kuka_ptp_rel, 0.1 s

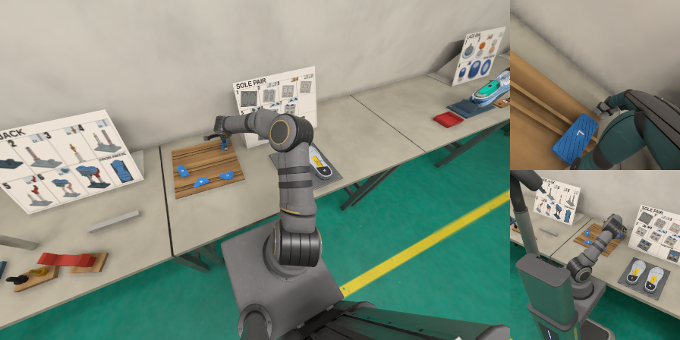R joints 26 49 45 87 -80 39 72, 626 29 31, 0 0 -100, 96 -26 0, 79, tips 12 -7 104, 18 85 105, 3 85 106. Torso joints 481. Base. Head -23 54. Camera 7 130 643, 54 -23 -81, -39 -92 0

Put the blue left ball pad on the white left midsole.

PTP_REL {A1 -0.12, A2 0.17, A3 -0.20, A4 -0.05, A5 -0.19, A6 -0.14, A7 0.19}
